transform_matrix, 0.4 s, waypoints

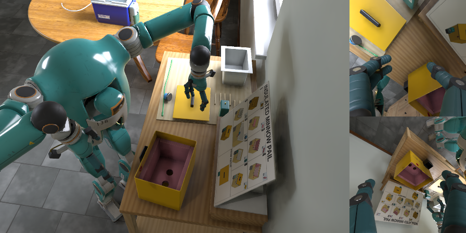R 404 -206 1223, 11 29 -95, -94 35 0, 126, tips 0 -75 146, 12 74 147, -12 74 147. L 368 279 1051, 0 -1 -100, 96 -28 0, 69, tips 0 47 145, 12 -40 146, -12 -39 146. Base. Camera 856 -391 1942, -43 47 -77, 74 67 0
right matrix: -0.328 -0.938 0.109 0.404 -0.891 0.346 0.293 -0.206 -0.313 -0.001 -0.950 1.223; gripper: 0.126; thumb: 0.000 -0.075 0.146; index: 0.012 0.074 0.147; middle: -0.012 0.074 0.147
left matrix: 0.282 0.959 -0.001 0.368 0.959 -0.282 -0.006 0.279 -0.006 0.000 -1.000 1.051; gripper: 0.069; thumb: 0.000 0.047 0.145; index: 0.012 -0.040 0.146; middle: -0.012 -0.039 0.146
base: 0.000 0.000 0.000

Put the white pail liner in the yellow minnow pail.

right matrix: -0.328 -0.938 0.109 0.404 -0.892 0.346 0.292 -0.206 -0.312 -0.001 -0.950 1.223
left matrix: 0.013 1.000 0.000 0.339 1.000 -0.013 -0.003 0.380 -0.003 0.001 -1.000 1.052; gripper: 0.055; thumb: 0.000 0.039 0.145; index: 0.012 -0.032 0.146; middle: -0.012 -0.032 0.146
